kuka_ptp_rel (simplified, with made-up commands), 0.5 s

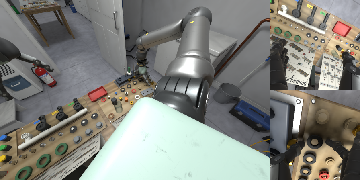R joints -23 104 -8 98 -57 9 -77, 377 -590 22, 0 0 -100, -100 0 0, 49, tips 0 -34 144, 23 97 134, 0 33 146, -23 97 134. L joints 133 -14 -121 57 -83 57 -118, 556 -67 363, 0 0 -100, 0 -100 0, 126, tips 0 76 145, 23 -74 147, 0 -74 147, -23 -74 147. Torso joints 731. Camera 95 -67 623, 33 -52 -79, -84 -54 0

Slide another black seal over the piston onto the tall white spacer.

R: PTP_REL {A1 -1.27, A2 -0.19, A3 0.86, A4 -0.60, A5 0.28, A6 0.01, A7 -0.34}
R: GRIP(39.8)
R: SET_thumb({thumb_x 0.0, thumb_y 7.3, thumb_z 0.2})
R: SET_index({index_x 0.0, index_y 1.5, index_z -0.6})
R: SET_middle({middle_x 0.0, middle_y -6.7, middle_z 0.1})
R: SET_ring({ring_x 0.0, ring_y 1.5, ring_z -0.6})
L: PTP_REL {A1 -0.03, A2 -0.22, A3 -0.26, A4 -0.30, A5 0.01, A6 0.23, A7 -0.15}
